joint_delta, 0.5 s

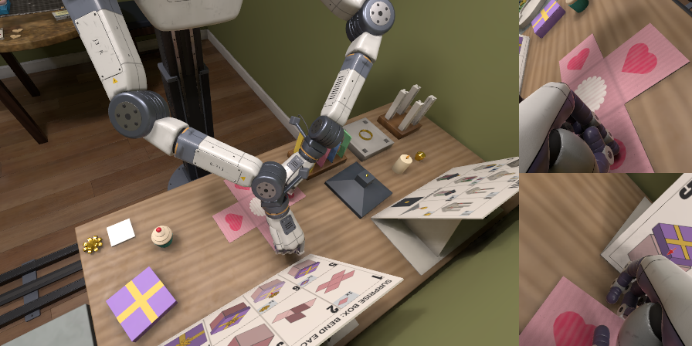R joints 39 2 -54 54 14 -56 40, 617 -5 9, -12 -1 -99, 98 13 -12, 14, tips 17 26 107, 17 68 108, 6 43 74, -10 40 66, -21 39 60. L joints 59 35 -104 82 102 -27 -54, 467 88 13, 0 -1 -100, -11 99 -1, 0, tips 21 -44 81, 19 -41 121, 6 -44 74, -10 -40 66, -22 -39 60. Torso joints 844. Camera 796 -249 687, -48 36 -80, 50 86 8

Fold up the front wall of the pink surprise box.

R474502496510416537580499t500500500i500500499m500501500r500500500l500500500 L493496505488507498487500t501499500i500498500m500500501r500500500l500501501
